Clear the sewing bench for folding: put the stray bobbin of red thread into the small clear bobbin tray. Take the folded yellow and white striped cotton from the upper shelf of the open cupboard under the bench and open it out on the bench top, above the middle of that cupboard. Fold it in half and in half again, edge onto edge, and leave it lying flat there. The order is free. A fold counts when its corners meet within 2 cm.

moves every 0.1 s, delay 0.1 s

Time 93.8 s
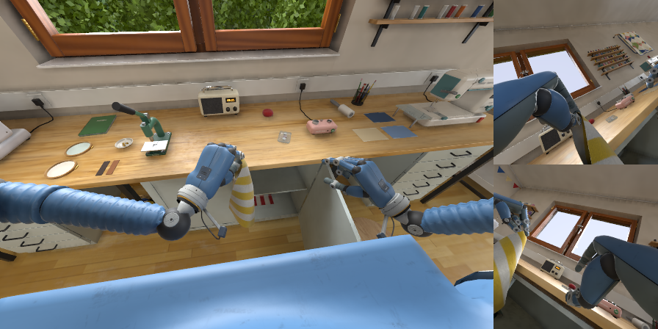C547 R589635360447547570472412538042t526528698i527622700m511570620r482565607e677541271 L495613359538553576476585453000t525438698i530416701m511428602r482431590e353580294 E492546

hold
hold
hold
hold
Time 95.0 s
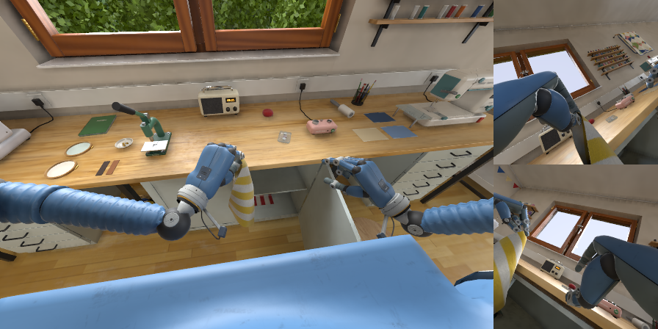C547 R589635360447547570472412538042t526528698i527622700m511570620r482565607e677541271 L495613359538553576476585453000t525438698i530416701m511428602r482431590e353580294 E492546

hold
hold
hold
hold
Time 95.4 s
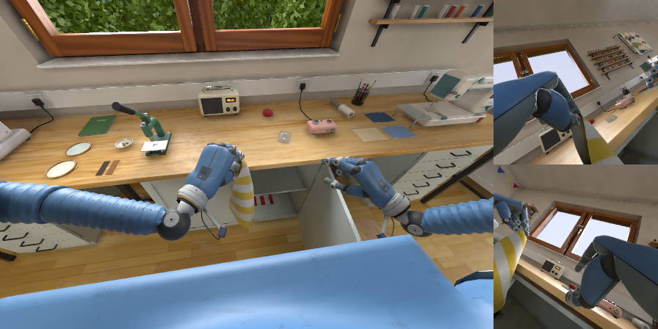C547 R589635360447547570472412538042t526528698i527622700m511570620r482565607e677541271 L495613359538553576476585453000t525438698i530416701m511428602r482431590e353580294 E492546

hold
hold
R498500498498501502500t500504500i500496500 L500496499
R497502496495502505500t501509499i501494499m500500499r500500499 L501492498
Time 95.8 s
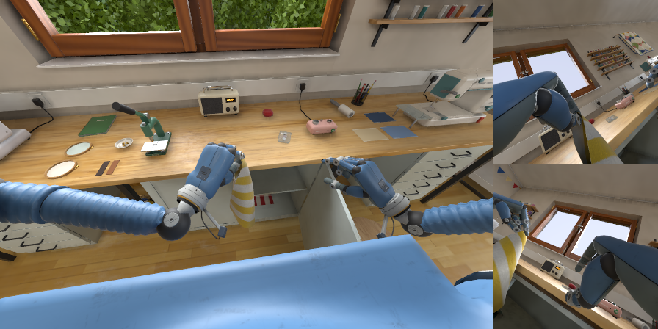C547 R589635360447547570472412538041t526528698i527622700m511570620r482565607e677541271 L495613359538553576476585453000t525438698i530416701m511428602r482431590e353580294 E492546

R494507494490504509500t500506500i500497500m500501500r500499500 L502488498
R492511493487506512500t500504500i500496500r500499500 L502484497
R489514492484507514500m500500501r500500501 L503482496
R488516492483508515500t500504500r500501500 L503481496
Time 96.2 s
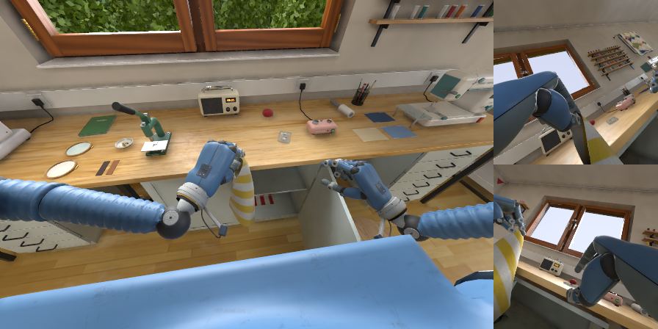C547 R587639359445549568483414548032t526536698i527617700m511570619r482564607e678544270 L496610359538553576476585453000t525438698i530416701m511428602r482431590e354579295 E492546

R486518492483508515500t501514498i501488498m500500497r500501496 L503481496
R484520493483508515500t500499500i500498500m500501500r500500499 L502481497
R482523493483507515500m500500501r500500501 L503481497e502493505
R480525493483507515500i499504501 L503481497e502494504
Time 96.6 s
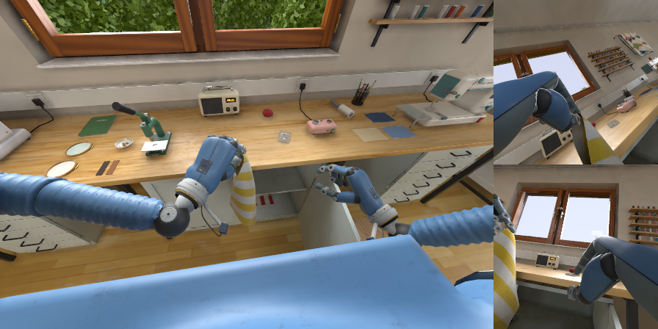C547 R583645357442550564503423564024t527541697i528611699m511570618r482565605e676548275 L497605358538553576476585453000t525438698i530416701m511428602r482431590e354576297 E492546

R477529493483507515500r500500501 L503481497
R474532493482508515500 L503481496
R470536493482507515500 L504480496
R467539492482507515500 L504480496
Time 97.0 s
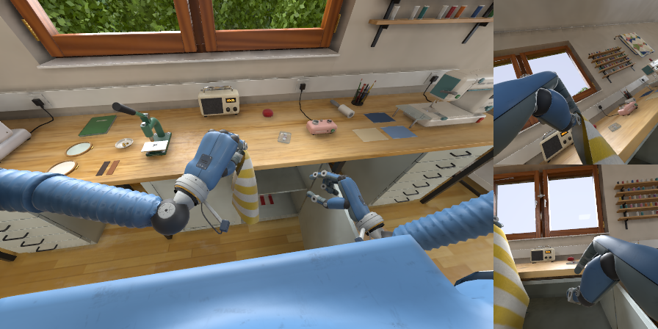C547 R576655355437551559522439576030t526536698i527614700m511570620r482565606e670555288 L498599358538553576476585452000t525438698i530416701m511428602r482431590e355574298 E492546

R465543491483507514500 L503481496
R463546490483506514500 L503481497
R463548488484506514500e465547528 L502484497
R464550486484506514500 L502486497
